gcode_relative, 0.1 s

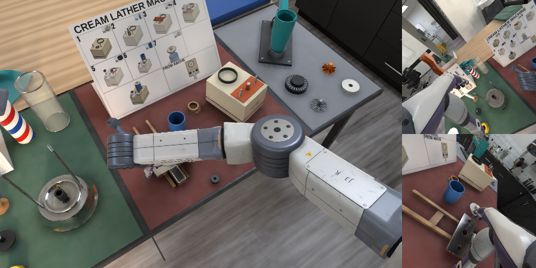R 607 -56 28, 0 0 -100, 5 -100 0, 96, tips 15 -20 119, 21 113 120, 4 114 121, -13 115 117, -28 112 97. L 564 233 408, 0 0 -100, -100 0 0, 96, tips 15 12 123, 21 -106 124, 4 -106 125, -13 -107 122, -28 -104 102. Camera 227 82 794, 45 -29 -84, -54 -84 0

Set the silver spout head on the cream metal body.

T1 G91 G1 X0.4 Y-0.2 Z-1.4
